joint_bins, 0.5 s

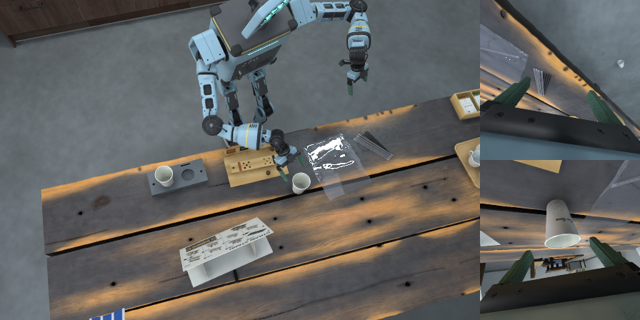R joints 78 27 -71 84 31 -60 49, 662 -116 912, 68 14 -72, -21 98 -1, 110. L joints 65 75 -45 122 67 -86 57, 445 404 997, 33 9 -94, -26 96 -1, 110. Torso joints 471. Base. Camera 1168 -717 2741, -35 20 -92, 50 87 0

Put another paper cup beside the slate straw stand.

132 93 121 49 134 171 108 242 129 128 128 129 128 128 128 255 127 128 128 128
